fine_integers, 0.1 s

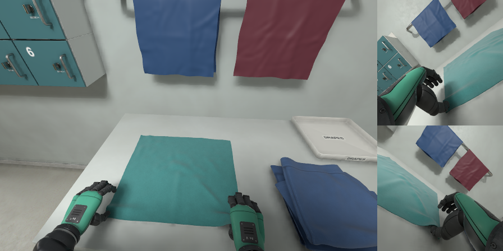R 368 -90 38, 56 -1 -83, 83 0 56, 50, tips 15 14 125, 21 79 125, 4 79 126, -13 80 122, -27 82 109. L 370 284 38, 56 0 -83, -83 0 -56, 50, tips 15 -14 124, 21 -79 125, 4 -80 126, -13 -80 122, -28 -82 109. Base. Head 6 31. Camera 136 9 532, 79 8 -61, 10 -100 -1
36846,-9021,3814,18863,18731,5730,5009,1535,1438,12473,2119,7949,12508,398,7946,12565,-1264,7978,12178,-2748,8219,10898,37013,28447,3756,-18759,18868,-5809,5046,1493,-1397,12384,2101,-7935,12493,350,-7952,12560,-1271,-7983,12179,-2763,-8164,10899,0,0,0,997,5495

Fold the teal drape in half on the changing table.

35247,-9233,4678,19030,19091,5347,5005,1543,1448,12475,2045,8008,12537,404,7990,12583,-1210,7946,12126,-2745,8225,10895,35341,28644,4617,-19013,19149,-5376,5097,1513,-1335,12441,2102,-7940,12490,354,-7958,12556,-1246,-7945,12168,-2729,-8215,10873,14,24,0,994,5497
